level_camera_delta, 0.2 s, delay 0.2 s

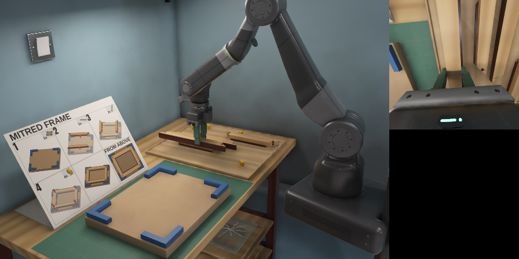R 4 562 1307, 0 100 0, 53 0 85, 33. Base. Camera 1470, -1 37 93, 100 3 0

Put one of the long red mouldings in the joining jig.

R481500458500513500467 B500500500
